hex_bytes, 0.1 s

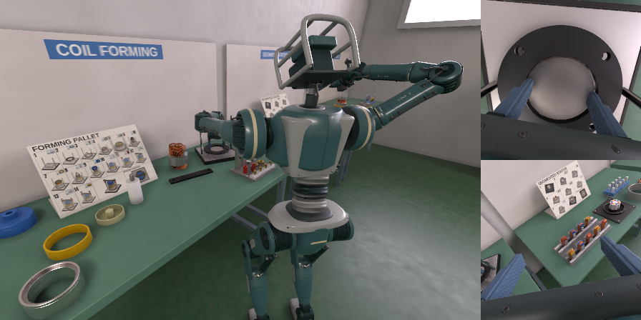R 477 155 1217, -20 47 86, 97 0 23, 110. L -141 546 1312, -2 100 9, 96 0 27, 78. Base. Camera 599, 1 43 90, 100 -2 0

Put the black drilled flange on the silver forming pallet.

8008008008008008000008008008008008008005CE800800800
